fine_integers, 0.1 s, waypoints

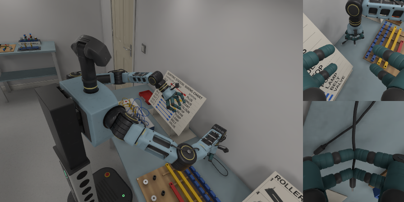R 500 -498 44, 0 0 -100, -94 -33 0, 0, tips 19 -5 108, 19 6 108, -19 5 108, -19 -7 108. L 446 -269 319, 21 -79 -58, -97 -26 0, 56, tips 19 36 119, 19 -36 119, -19 -36 119, -19 37 119. Base. Camera -220 -627 862, 61 54 -58, 70 -70 9
50034,-49792,4388,-25595,18162,-30,0,1854,-505,10803,1857,626,10849,-1857,492,10821,-1857,-731,10811,44598,-26893,31894,18875,-14500,9804,5649,1858,3641,11870,1857,-3628,11874,-1857,-3640,11868,-1857,3657,11899,0,0,0

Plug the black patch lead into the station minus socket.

49306,-49740,13144,-27512,15115,-846,0,1854,550,9949,1857,-929,9446,-1857,-1007,9425,-1857,776,9514,44604,-26887,31892,18808,-14526,9823,5676,1858,3687,11844,1857,-3655,11878,-1857,-3670,11872,-1857,3650,11819,61,49,-5
